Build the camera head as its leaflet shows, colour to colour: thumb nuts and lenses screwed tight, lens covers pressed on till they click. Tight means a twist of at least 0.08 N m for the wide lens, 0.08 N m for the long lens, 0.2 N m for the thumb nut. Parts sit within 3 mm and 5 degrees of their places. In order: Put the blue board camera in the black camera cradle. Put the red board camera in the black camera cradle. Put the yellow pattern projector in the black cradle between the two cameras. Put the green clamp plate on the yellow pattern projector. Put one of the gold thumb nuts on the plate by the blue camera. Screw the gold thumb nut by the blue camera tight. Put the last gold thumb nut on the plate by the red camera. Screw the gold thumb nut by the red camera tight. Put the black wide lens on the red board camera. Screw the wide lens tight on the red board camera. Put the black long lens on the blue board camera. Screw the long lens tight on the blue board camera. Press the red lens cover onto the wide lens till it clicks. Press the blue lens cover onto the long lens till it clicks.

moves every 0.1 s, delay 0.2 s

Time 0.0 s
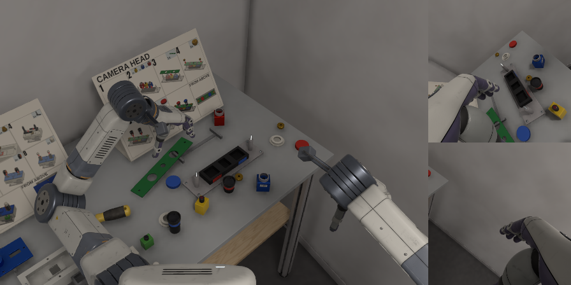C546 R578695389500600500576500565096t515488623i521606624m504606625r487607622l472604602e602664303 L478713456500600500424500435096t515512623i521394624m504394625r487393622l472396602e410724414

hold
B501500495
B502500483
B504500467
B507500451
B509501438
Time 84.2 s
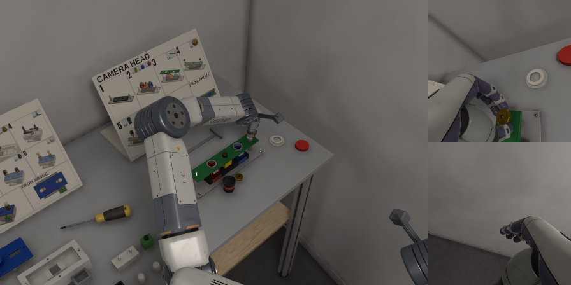C546 R613707350500600500596500530096t515488623i521606624m504606625r487607622l472604602e601676261 L535756508500600500453500411018t516470624i524437625m506438625r490459558l479459552e468678433

L500500500500540500500
L500500500500542500500
L500500500500545500500r500499499l500500499
L500500500501546500500
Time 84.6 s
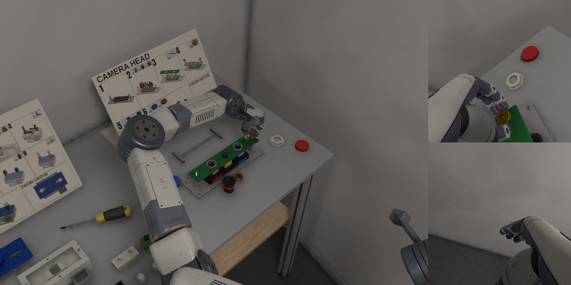C546 R613707350500600500596500530096t515488623i521606624m504606625r487607622l472604602e601676261 L535756508500600499418499443018t516470624i524437626m506438625r490458557l478458552e461697437

L500499500501541500500
L500499501501535500500
L499499501500532501500
L500500500500524501500e547533508
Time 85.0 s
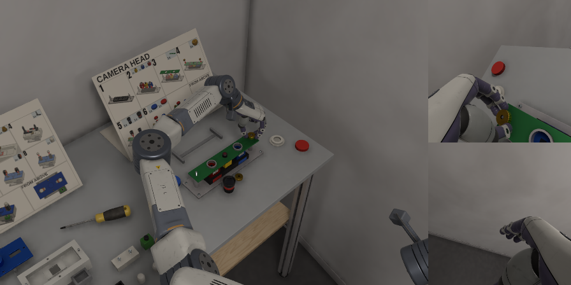C546 R613707350500600500596500530096t515488623i521606624m504606625r487607622l472604602e601676261 L535756508500600500400500499018t515471624i524437625m506438625r490458556l478458551e471713443

L500500499500512501500
L499500499500503501500
hold
Lt500487496i499505498m500505498r500499500
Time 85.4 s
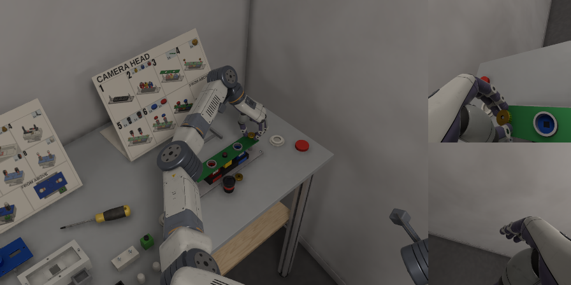C546 R613707350500600500596500530096t515488623i521606624m504606625r487607622l472604602e601676262 L536756508501600500403501526018t515471625i524438625m506438625r490458556l478458551e483721445

Lt501490498i499504499m500504499
L499500500500497501500t500497500i500501500m500501500r499500500
L499500501500494501500t500501500i500499500m500499500r500501500
L499499501501486500500t500503500i500497500m500497500
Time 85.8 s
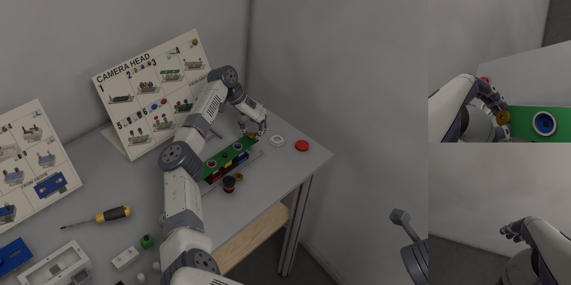C546 R613707350500600500596500530096t515488623i521606624m504606625r487607622l472604602e601676261 L536756508500600500403500525019t515472625i524438626m506438626r490457556l478458551e483721445

L500499501501477500500t500505500i500494500m500494500
L500499500500466500500i500494500m500494500r500502503l500501501e453446487
L500499499500458499500t501502500i500495500r500501506l501502505
L499501500500452498500i500498500m500499500r500501505l501502504
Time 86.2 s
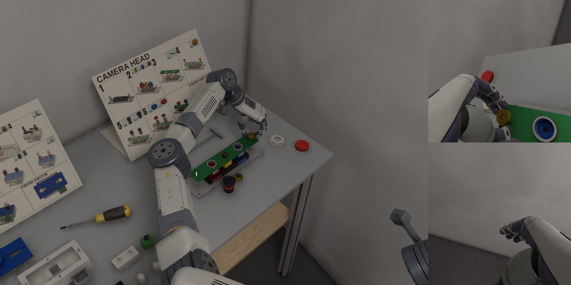C546 R613707350500600500596500530096t515488623i521606624m504606625r487607622l472604602e601676262 L535756509499600501400499503027t514475625i524433626m506433626r490458556l478458551e469710442

L498502500500452499500t501499500i500501500l501501506
L499500500500455499500i500501500r500500502e502447485
L500499500501457500500r500500502l500500504
L501499500501459500500r500500502l500500502
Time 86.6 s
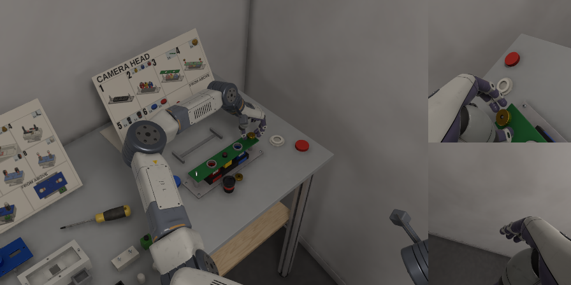C546 R613707350500600500596500530096t515488623i521606624m504606625r487607622l472604602e601676261 L535756508499600499417499444030t515476625i524430626m506431626r490460562l479461557e462689436

L502499499500459499500r500500502
L501500499500459499500r500500502e568450484
L501500500500458500500r500500502
L502501500500453500500e570479487
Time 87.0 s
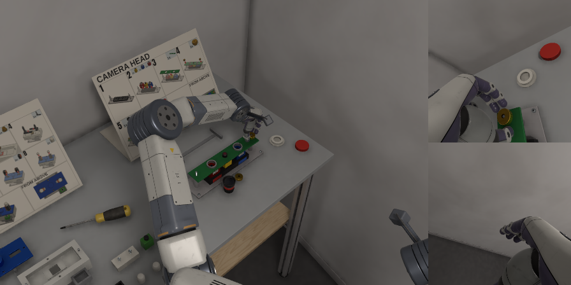C546 R613707350500600500596500530096t515488623i521606624m504606625r487607622l472604602e601676262 L535756508500600499461499408030t515476625i524431626m506431626r490460564l478461559e481667430

L502501500500448500500e545500498
L500500501500445500500e527514508
L498499502501445500500
L498500501500445500500e528527514
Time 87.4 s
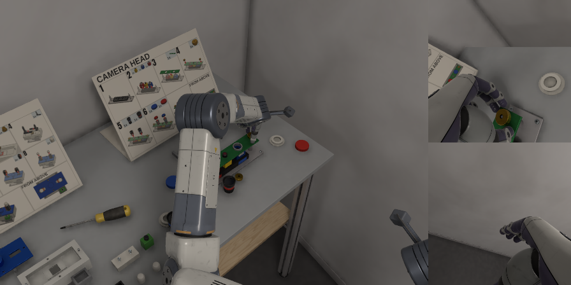C546 R614708350500600500596500529096t515488623i521606624m504606625r487607622l472604602e601676262 L536756508500600499526499403030t515476625i524431626m506431626r490460566l478461559e502664428

L500500500500445500500
L499501500499445500500
L499501500499450500500
L499501499499469500500
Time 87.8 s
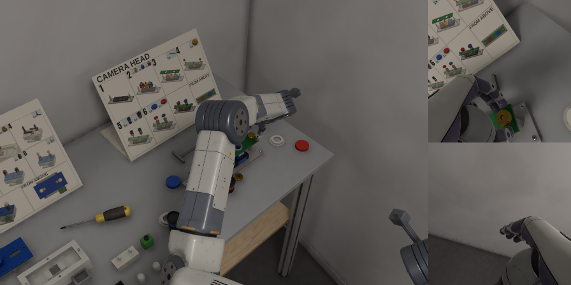C546 R613707350500600500596500529096t515488623i521606624m504606625r487607622l472604602e601676261 L536756508500600501585500448030t515476625i524431626m506431626r490460566l478461559e515676433

hold
L499499499500498500500
hold
Lt500497500i500502500m500502500
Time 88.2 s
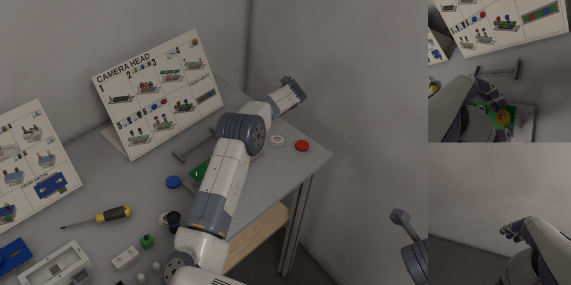C546 R613707350500600500596500530096t515488623i521606624m504606625r487607622l472604602e601676262 L535756508500600500598500482030t515476625i524431626m506431626r490460566l478461559e520684435

L501500501500501499500t500494500i500506500m500505500
L501499501500502499500t500494500m500506500
L500499500500503500500t500494500i500506500m500506500
L499499500500504501500t500500499i500506500m500506500
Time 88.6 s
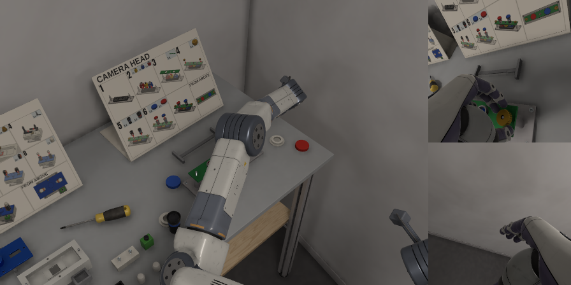C546 R613707350500600500596500530096t515488623i521606624m504606625r487607622l472604602e601676261 L536756508501600500598499482023t515472625i524434626m506434626r490460566l478461559e520683435

L500499500500507500500t500495498i499502499m500502499
L500500500500510500500t500488497i499504499m500503498r500500498l501500499
L501500500500516500500t501482496i499505498m500505497r500500497l501500497
L500499500500523500500t501483495i499507497m500506497
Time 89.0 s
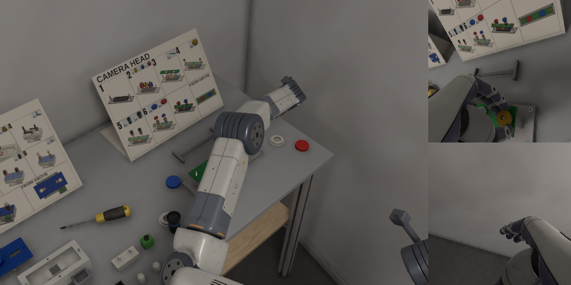C546 R613707350500600500596500530096t515488623i521606624m504606625r487607622l472604602e601676261 L536756508500600500597500475020t516472625i524437626m506437626r490460566l478461559e518681434

L499499500500535500500r500500497l501500497e475472492
L499499501500548500500m500507497r500500497
L499499500500556500500i499507498l500500498e454472491
L500499500500558499500r500500497l500500498
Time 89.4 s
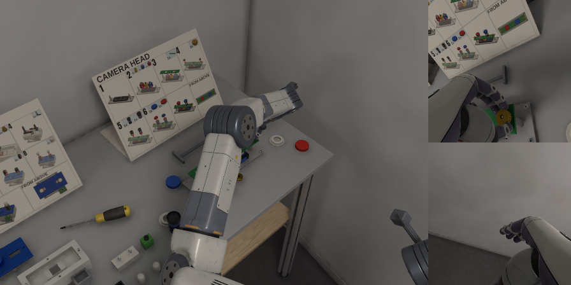C546 R613708350500600500596500530096t515488623i521606624m504606625r487607622l472604602e601676261 L536756508500600500580500440018t516470625i524437625m506437625r490460562l479461556e508671432

L500499500500557499500e443492497
L500499500500557499500t500485495r500499497l500499498
L500499500501553500500
L500499501501546500500
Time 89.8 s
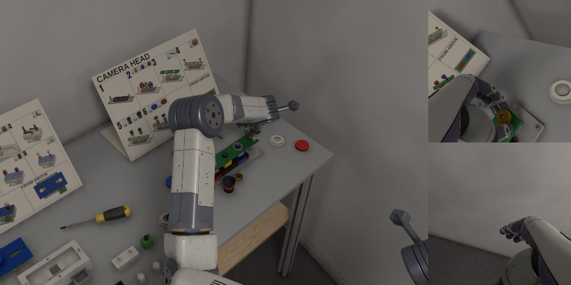C546 R613707350500600500596500530096t515488623i521606624m504606625r487607622l472604602e601676261 L535756508500600499513499401018t516470624i524437625m506437625r490460559l479460554e486667431

L500499501500541500500t500485496r499499499l500499499
L500499501500539500500
L500499501500540500500
L500499500500540500500r500499499l500499499
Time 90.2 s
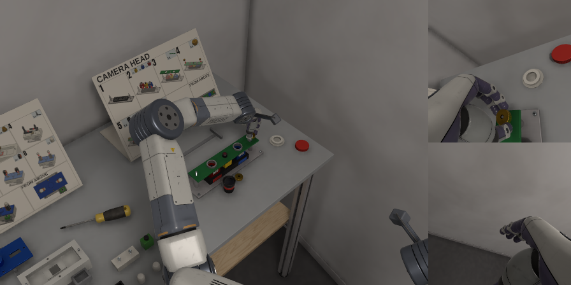C546 R613707350500600500596500530096t515488623i521606624m504606625r487607622l472604602e601676261 L535756508499600499446499416018t516470624i524437625m506437625r490459557l478459552e466681434

L500500500500541500500
L500499500500544500500
L501499500500546500500
L501499500500543500500
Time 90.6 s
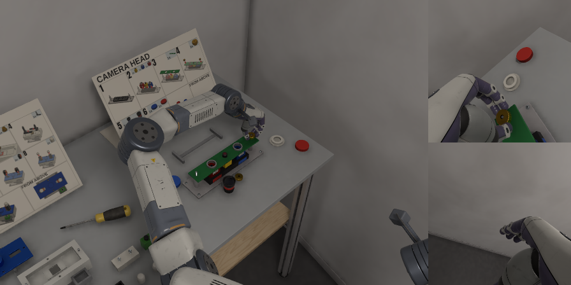C546 R613707350500600500596500530096t515488623i521606624m504606625r487607622l472604602e601676261 L535756508499600500413499451018t516470625i524437625m506437625r490458556l478458551e461699438

L500499500500537500500
L500499501500532500500
L500499500499528500500
L500500499499518501500t498484495m500505498r500499499e538522506
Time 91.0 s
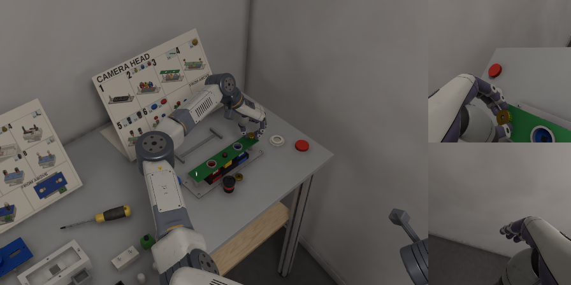C546 R613707350500600500596500530096t515488623i521606624m504606625r487607622l472604602e601676261 L536756509500600501400500505018t516471625i524437625m506438625r490458556l478458551e474715444

L500500499499507501500
hold
hold
Lt498485495i499506498
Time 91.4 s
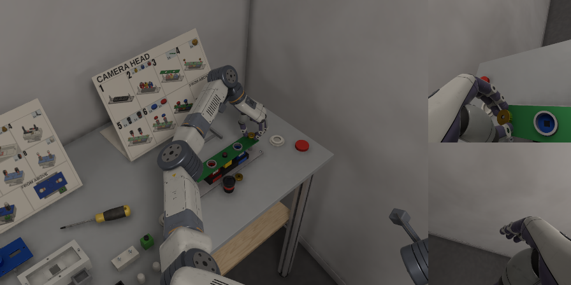C546 R613707350500600500596500530096t515488623i521606624m504606625r487607622l472604602e601676262 L536756509500600500403500526018t516471625i524438625m507438625r490457556l478458551e483721445

L500500500500498501500t499493498i499503499m500502499
L500500500500494501500t501500500i500499500m500499500
L499499500500487500500t500502500i500497500m500497500
L499499500500478500500t500503500i500495500m500495500
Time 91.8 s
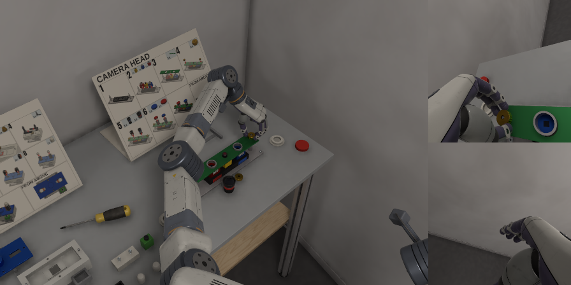C546 R613707350500600500596500530096t515488623i521606624m504606625r487607622l472604602e601676261 L536756508500600500403500525019t516472625i524438625m507438625r490457556l478458551e482721445

L499499500500467500500t500504499i500494500m500494500r500502502l500501502e453449488
L500500499499458500500i500496500r500501503
L498501499499453499500t500501499r500502507l501502505
L498501499500452500500t499499500l501503504
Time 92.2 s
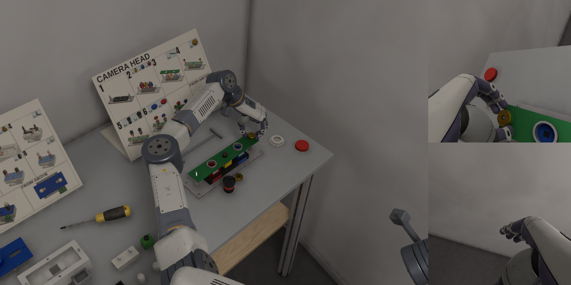C546 R613707350500600500596500530096t515488623i521606624m504606625r487607622l472604602e601676261 L536756509499600500400499491029t516476624i524432625m507432625r490458557l478458552e466705441

L498501500500454500500r500501503l501501505e499447485
L499500500501457500500r500500502l500501504
L500499500501459500500r500500502l500500502e535440486
L501499500501460499500r500500502l500500501
